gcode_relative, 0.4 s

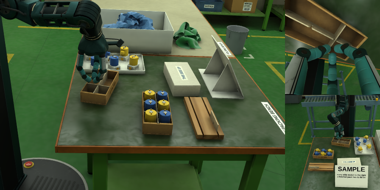R 293 8 64, -1 -4 -100, -2 -100 4, 10, tips 0 -13 152, 11 7 152, -11 7 152. Base. Camera 570 -986 586, -9 87 -49, 99 14 7

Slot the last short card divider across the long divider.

G91 G1 X38.9 Y-7.7 Z33.3 A1.7 B-0.7 C-8.9 S18.6
M100 (thumb) 0.0 -4.1 0.7
M100 (index) 3.4 2.4 -0.1
M100 (middle) -3.1 2.3 0.2
